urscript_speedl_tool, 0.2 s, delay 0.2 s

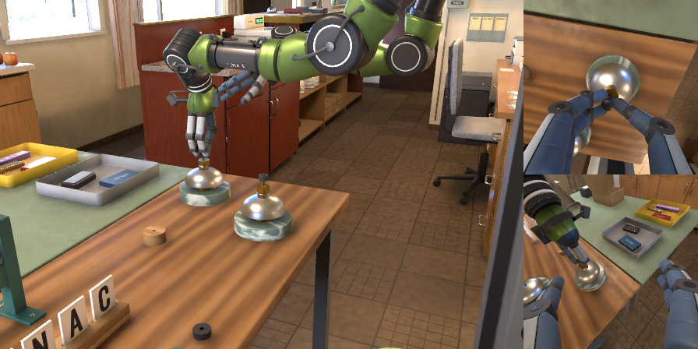R -71 251 1253, -73 54 -41, -45 7 89, 126, tips 0 -75 146, 12 74 147, -12 74 147. L -134 346 1105, 0 100 -7, 34 7 94, 7, tips 0 12 145, 12 -13 147, -12 -11 146. Camera 465, 0 35 94, 100 0 0

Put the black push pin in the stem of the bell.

speedl(in_tool([0.000, 0.000, 0.000, 0.00, 0.00, 0.00]), a=5) # right
rq_move(0) # right
set_thumb([0.000, 0.000, 0.000]) # right
set_index([0.000, 0.000, 0.000]) # right
set_middle([0.000, 0.000, 0.000]) # right
speedl(in_tool([-0.001, -0.001, -0.014, 0.00, 0.00, -0.03]), a=5) # left
rq_move(230) # left
set_thumb([0.000, 0.006, 0.000]) # left
set_index([0.000, -0.021, 0.000]) # left
set_middle([0.000, -0.021, 0.001]) # left
